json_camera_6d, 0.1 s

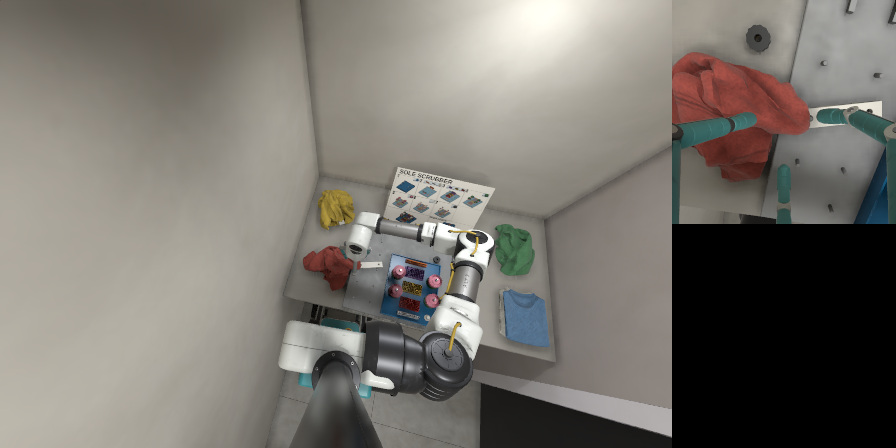R 80 170 1197, 0 40 91, 84 50 -22, 71, tips 0 -40 199, 40 23 199, -35 20 199. Base. Camera 2029, 0 -40 -92
{"arm": {"position": [0.080, 0.170, 1.197], "rotation": [0.550, -0.765, 0.336, 0.835, 0.502, -0.225], "gripper": 0.071, "thumb": [0.000, -0.040, 0.199], "index": [0.040, 0.023, 0.199], "middle": [-0.035, 0.020, 0.199]}, "base": [0.000, 0.000, 0.000]}

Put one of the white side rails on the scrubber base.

{"arm": {"position": [0.085, 0.171, 1.198], "rotation": [0.702, -0.651, 0.287, 0.712, 0.642, -0.285], "gripper": 0.072, "thumb": [0.000, -0.040, 0.199], "index": [0.040, 0.023, 0.200], "middle": [-0.035, 0.020, 0.199]}, "base": [0.000, 0.000, 0.000]}
